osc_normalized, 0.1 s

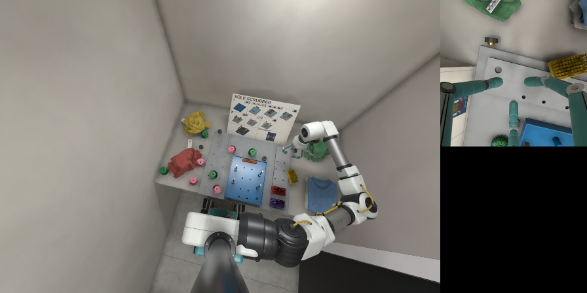R 515 -361 900, 3 -2 -100, -94 33 -3, 40, tips 0 -27 199, 23 13 200, -23 13 200. Base. Camera 44 0 1918, 40 7 -92, 16 -99 -1

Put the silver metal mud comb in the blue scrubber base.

[0.034, -0.114, 0.001, -0.007, -0.011, -0.037, 0.54, 0.000, 0.000, 0.000, 0.000, 0.000, 0.000, 0.000, 0.000, 0.000, 0.000, 0.000, 0.000]
